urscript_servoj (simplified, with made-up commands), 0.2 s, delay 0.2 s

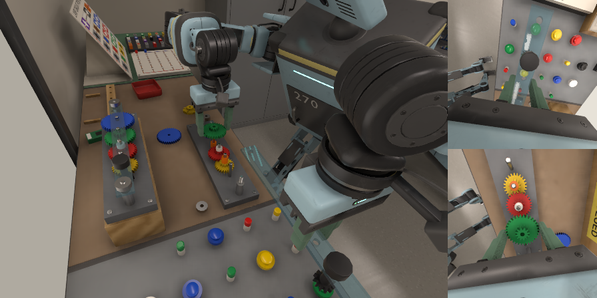R joints 131 30 -85 109 101 -97 4, 461 -102 89, 0 0 -100, 97 -26 0, 66. L joints 151 38 -104 82 -69 97 115, 570 255 172, 0 0 -100, 96 -30 0, 29. Torso joints 333. Base. Camera 771 291 458, -50 -56 -66, -77 63 5
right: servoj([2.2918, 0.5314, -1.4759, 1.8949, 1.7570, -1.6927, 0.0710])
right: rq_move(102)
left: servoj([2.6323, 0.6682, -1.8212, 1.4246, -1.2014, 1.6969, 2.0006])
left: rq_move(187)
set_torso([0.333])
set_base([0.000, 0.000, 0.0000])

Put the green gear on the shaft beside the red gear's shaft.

right: servoj([2.2784, 0.5359, -1.4816, 1.9040, 1.7426, -1.6840, 0.0643])
right: rq_move(129)
left: rq_move(214)
